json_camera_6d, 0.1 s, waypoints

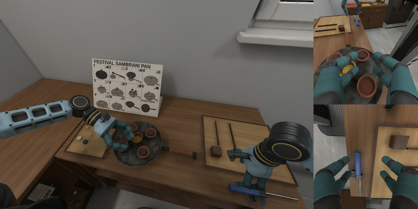R 300 238 439, 0 70 71, 17 -70 69, 66, tips 19 -41 132, 19 41 131, -19 41 131, -19 -41 131. L -118 145 484, 78 62 9, -44 64 -63, 32, tips 19 24 131, 19 -24 131, -19 -24 131, -19 24 131. Base. Head 12 45. Camera 584, 0 -71 -71
{"right": {"position": [0.300, 0.238, 0.439], "rotation": [-0.986, -0.118, 0.117, 0.166, -0.700, 0.695], "gripper": 0.066, "thumb": [0.019, -0.041, 0.132], "index": [0.019, 0.041, 0.131], "middle": [-0.019, 0.041, 0.131], "ring": [-0.019, -0.041, 0.131]}, "left": {"position": [-0.118, 0.145, 0.484], "rotation": [0.447, -0.452, -0.772, -0.443, 0.638, -0.630], "gripper": 0.032, "thumb": [0.019, 0.024, 0.131], "index": [0.019, -0.024, 0.131], "middle": [-0.019, -0.024, 0.131], "ring": [-0.019, 0.024, 0.131]}, "base": [0.000, 0.000, 0.000], "head": [0.210, 0.784]}

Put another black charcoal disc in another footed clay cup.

{"right": {"position": [0.300, 0.238, 0.440], "rotation": [-0.985, -0.124, 0.118, 0.171, -0.695, 0.698], "gripper": 0.066, "thumb": [0.019, -0.041, 0.132], "index": [0.019, 0.041, 0.131], "middle": [-0.019, 0.042, 0.131], "ring": [-0.019, -0.042, 0.131]}, "left": {"position": [-0.245, 0.126, 0.516], "rotation": [0.485, -0.543, -0.686, -0.203, 0.693, -0.692], "gripper": 0.031, "thumb": [0.019, 0.024, 0.131], "index": [0.019, -0.023, 0.131], "middle": [-0.019, -0.024, 0.131], "ring": [-0.019, 0.024, 0.131]}, "base": [0.000, 0.000, 0.000], "head": [0.217, 0.784]}
